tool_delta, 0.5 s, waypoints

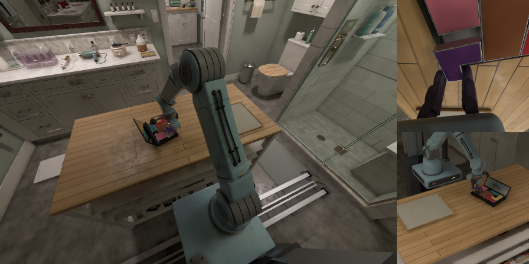R -152 572 515, 1 100 0, -59 1 81, 25. Camera 633, 0 77 64, 100 0 0

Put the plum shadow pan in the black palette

R504503504499501501475
